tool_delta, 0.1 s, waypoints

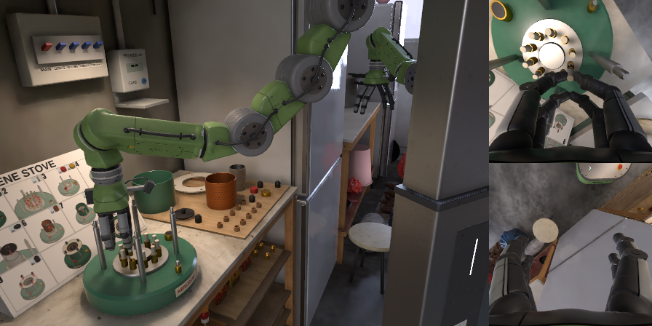R 499 271 1382, 0 100 0, -91 0 -41, 126, tips 18 -74 147, 18 74 147, -18 74 147, -18 -74 147. L -293 411 683, 1 100 0, 25 0 -97, 5, tips 18 9 147, 18 -11 146, -18 -7 146, -18 5 146. Base. Camera 542, -1 33 95, 100 4 0

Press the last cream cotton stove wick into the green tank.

R499500501500500500500 L500500508500499502495t500491496i500514494m500512494r500488494 B500500500
